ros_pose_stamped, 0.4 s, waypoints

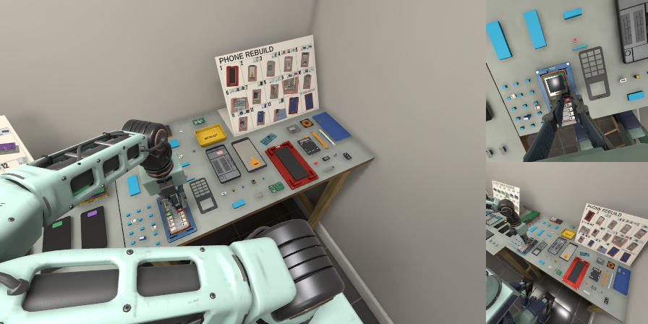R 361 133 54, 0 0 -100, -2 -100 0, 18. Base. Camera -13 101 660, 55 -28 -78, -45 -89 0
pose: {position: {x: 0.3613, y: 0.1330, z: 0.0544}, orientation: {x: 1.000, y: -0.008, z: 0.002, w: 0.001}}
gripper: {position: 0.0176}
base: {forward: 0.0000, left: 0.0000, turn_left: 0.000}

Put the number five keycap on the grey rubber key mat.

pose: {position: {x: 0.4596, y: 0.1016, z: 0.0576}, orientation: {x: 0.997, y: 0.078, z: -0.003, w: 0.001}}
gripper: {position: 0.0226}
base: {forward: -0.0001, left: 0.0001, turn_left: 0.000}
